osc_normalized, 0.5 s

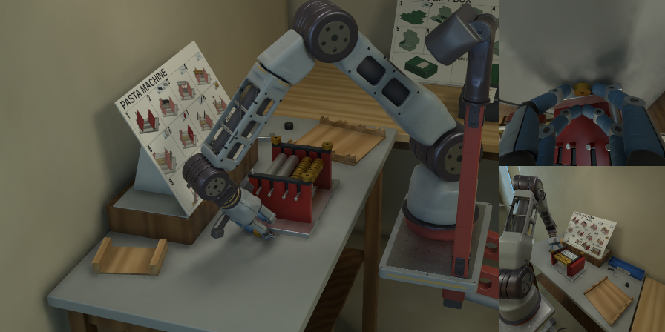R 688 191 26, -24 -59 -77, 92 -39 0, 29, tips 18 -23 146, 18 23 146, -18 7 145, -18 -7 145. Base. Camera 144 1614 976, 33 -82 -46, -94 -35 -5

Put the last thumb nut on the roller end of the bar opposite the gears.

[0.001, 0.001, 0.011, 0.000, 0.000, 0.000, 0.52, 0.000, 0.000, 0.000, 0.000, 0.000, 0.000, 0.000, 0.000, 0.000, 0.000, 0.000, 0.000, 0.000, 0.000, 0.000]
